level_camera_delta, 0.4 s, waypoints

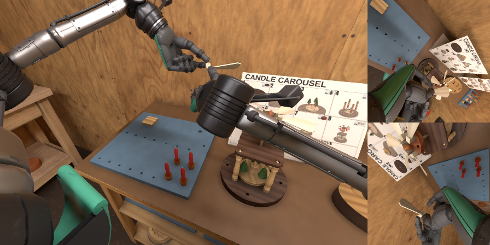R 59 157 402, -3 -27 96, 4 96 28, 14, tips 15 26 124, 15 68 125, 6 43 75, -10 40 66, -22 39 59. L 48 135 459, 86 24 -45, 8 -94 -34, 0, tips 16 -37 124, 17 -54 126, 6 -45 63, -10 -43 56, -22 -42 51. Base. Head 36 32. Camera 508, -3 58 81, 100 5 0

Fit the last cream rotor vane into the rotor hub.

R500496507506499501500t500500500i500500499m500501499r500500500l500500500 L500500500t501489496i501512495m500500500r500501500l500500500 B500500500
